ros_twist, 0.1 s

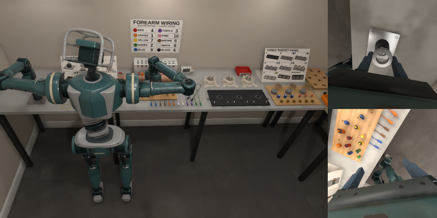R 290 -343 1023, 0 0 -100, -71 -70 0, 110. L 403 535 924, 0 0 -100, 100 -1 0, 52. Base. Camera -1033 -260 2120, 70 -9 -71, -7 -100 6

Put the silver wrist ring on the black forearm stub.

right_twist: {linear: {x: 0.000, y: 0.000, z: 0.000}, angular: {x: 0.00, y: 0.00, z: 0.00}}
right_gripper: {position: 0.110}
left_twist: {linear: {x: -0.003, y: -0.007, z: -0.082}, angular: {x: 0.00, y: 0.00, z: 0.00}}
left_gripper: {position: 0.043}
cmd_vel: {linear: {x: 0.000, y: 0.000}, angular: {z: 0.00}}
